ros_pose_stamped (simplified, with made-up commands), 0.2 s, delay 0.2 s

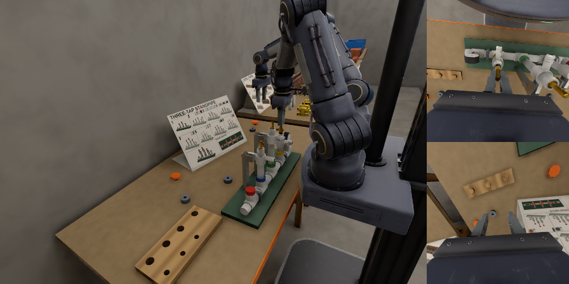R 522 -361 242, -1 0 -100, 23 97 0, 44. L 306 -67 244, 0 0 -100, 0 100 0, 9. Base. Camera 19 824 628, 53 -72 -45, -83 -55 -9
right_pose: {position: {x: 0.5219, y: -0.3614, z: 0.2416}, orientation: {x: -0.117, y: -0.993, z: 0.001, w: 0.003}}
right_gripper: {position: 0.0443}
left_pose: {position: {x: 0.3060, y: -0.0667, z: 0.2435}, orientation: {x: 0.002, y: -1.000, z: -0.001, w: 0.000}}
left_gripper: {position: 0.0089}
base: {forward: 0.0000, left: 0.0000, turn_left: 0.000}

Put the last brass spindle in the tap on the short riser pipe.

right_pose: {position: {x: 0.5218, y: -0.3614, z: 0.2417}, orientation: {x: -0.117, y: -0.993, z: 0.001, w: 0.002}}
left_pose: {position: {x: 0.3058, y: -0.0674, z: 0.2340}, orientation: {x: 0.002, y: -1.000, z: -0.003, w: 0.004}}
left_gripper: {position: 0.0000}
base: {forward: -0.0001, left: 0.0000, turn_left: 0.000}
